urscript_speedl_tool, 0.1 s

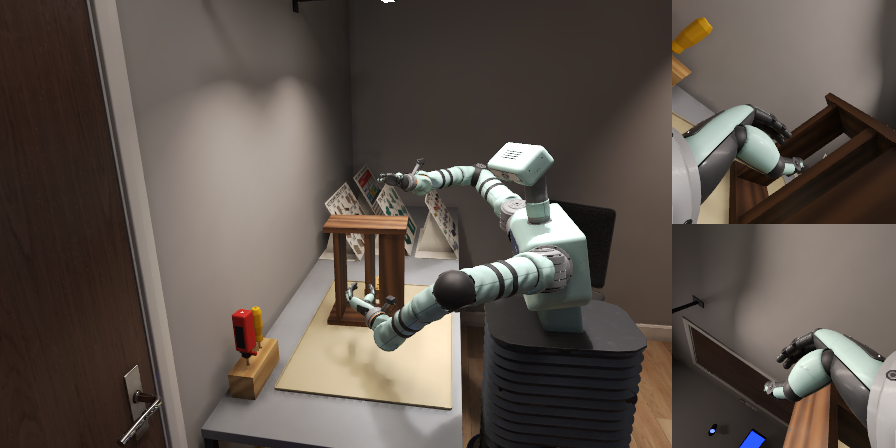R 169 352 1589, -18 -26 -95, -98 0 18, 30, tips 13 18 104, 18 61 105, 3 61 105. L 56 624 1322, 18 -25 95, 98 1 -18, 30, tips 13 -18 104, 18 -61 105, 4 -61 106. Base. Camera 821, -1 31 95, 100 4 0

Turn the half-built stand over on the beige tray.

speedl(in_tool([-0.200, 0.043, -0.081, 0.00, 0.00, 0.00]), a=5) # right
rq_move(161) # right
set_thumb([0.000, 0.000, 0.000]) # right
set_index([0.000, 0.000, 0.000]) # right
set_middle([0.000, 0.000, 0.000]) # right
speedl(in_tool([-0.021, -0.001, 0.023, 0.00, 0.00, 0.00]), a=5) # left
rq_move(159) # left
set_thumb([0.000, 0.000, 0.000]) # left
set_index([0.000, 0.000, 0.000]) # left
set_middle([0.000, 0.000, 0.000]) # left
set_base([0.000, 0.000, 0.00])
